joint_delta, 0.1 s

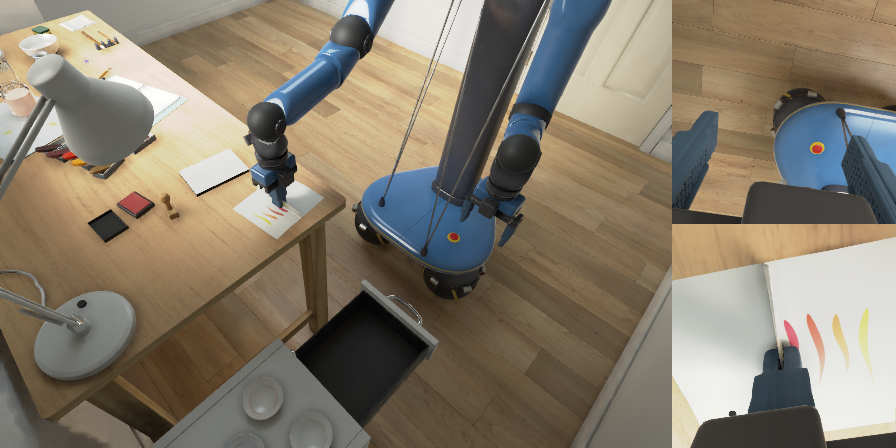R joints -13 51 38 0 -90 -84, 689 -76 247, 0 0 -100, 99 12 0, 2. L joints 17 -3 118 0 -115 -17, 384 308 218, 0 0 -100, 0 -100 0, 94. Torso joints 556. Camera 1037 473 924, -45 -46 -77, -71 70 0

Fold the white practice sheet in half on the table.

R500501493500505500503 L499501499500500500500
